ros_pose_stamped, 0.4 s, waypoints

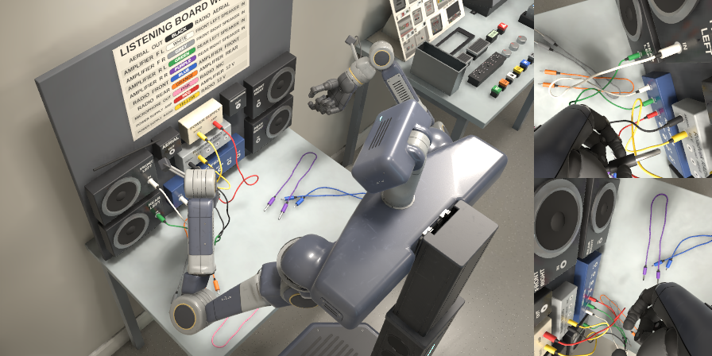R 478 -240 380, 38 92 -10, 9 -14 -99, 12, tips 17 27 107, 17 66 108, 6 43 74, -10 40 66, -21 39 60. L 508 109 320, 42 -82 -39, -8 -46 89, 2, tips 17 -34 106, 19 -56 108, 6 -46 63, -10 -43 55, -22 -42 50. Base. Camera -272 718 1571, 42 -45 -79, -71 -70 2
right_pose: {position: {x: 0.4777, y: -0.2405, z: 0.3805}, orientation: {x: -0.735, y: 0.097, z: -0.175, w: 0.648}}
right_gripper: {position: 0.0124}
right_thumb: {thumb_x: 0.0175, thumb_y: 0.0274, thumb_z: 0.1067}
right_index: {index_x: 0.0173, index_y: 0.0662, index_z: 0.1082}
right_middle: {middle_x: 0.0062, middle_y: 0.0434, middle_z: 0.0739}
right_ring: {ring_x: -0.0097, ring_y: 0.0402, ring_z: 0.0659}
right_little: {little_x: -0.0210, little_y: 0.0394, little_z: 0.0596}
left_pose: {position: {x: 0.5076, y: 0.1093, z: 0.3200}, orientation: {x: 0.829, y: 0.079, z: 0.204, w: 0.515}}
left_gripper: {position: 0.0017}
left_thumb: {thumb_x: 0.0166, thumb_y: -0.0342, thumb_z: 0.1064}
left_index: {index_x: 0.0186, index_y: -0.0561, index_z: 0.1081}
left_middle: {middle_x: 0.0063, middle_y: -0.0457, middle_z: 0.0627}
left_ring: {ring_x: -0.0099, ring_y: -0.0431, ring_z: 0.0551}
left_little: {little_x: -0.0218, little_y: -0.0422, little_z: 0.0501}
base: {forward: 0.0000, left: 0.0000, turn_left: 0.000}

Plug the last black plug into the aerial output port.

right_pose: {position: {x: 0.4776, y: -0.2407, z: 0.3804}, orientation: {x: -0.735, y: 0.097, z: -0.176, w: 0.648}}
right_gripper: {position: 0.0119}
right_thumb: {thumb_x: 0.0176, thumb_y: 0.0281, thumb_z: 0.1072}
right_index: {index_x: 0.0169, index_y: 0.0669, index_z: 0.1081}
right_middle: {middle_x: 0.0062, middle_y: 0.0432, middle_z: 0.0738}
right_ring: {ring_x: -0.0097, ring_y: 0.0402, ring_z: 0.0652}
right_little: {little_x: -0.0216, little_y: 0.0395, little_z: 0.0589}
left_pose: {position: {x: 0.5696, y: 0.1157, z: 0.3200}, orientation: {x: 0.816, y: 0.146, z: 0.215, w: 0.516}}
left_gripper: {position: 0.0004}
left_thumb: {thumb_x: 0.0177, thumb_y: -0.0422, thumb_z: 0.1014}
left_index: {index_x: 0.0206, index_y: -0.0471, index_z: 0.1021}
left_middle: {middle_x: 0.0063, middle_y: -0.0447, middle_z: 0.0627}
left_ring: {ring_x: -0.0102, ring_y: -0.0435, ring_z: 0.0557}
left_little: {little_x: -0.0218, little_y: -0.0422, little_z: 0.0511}
base: {forward: 0.0001, left: 0.0001, turn_left: 0.000}
